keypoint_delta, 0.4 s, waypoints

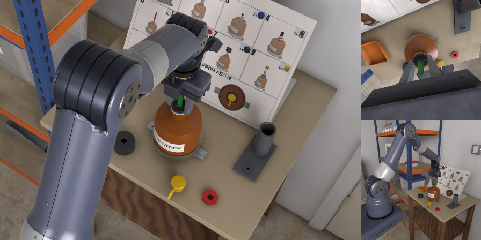R 57 1012 687, 1 100 0, 85 -1 -53, 34. Camera 1910, 5 84 54, 100 -6 0

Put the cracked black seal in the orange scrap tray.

R500499499509500489491500510
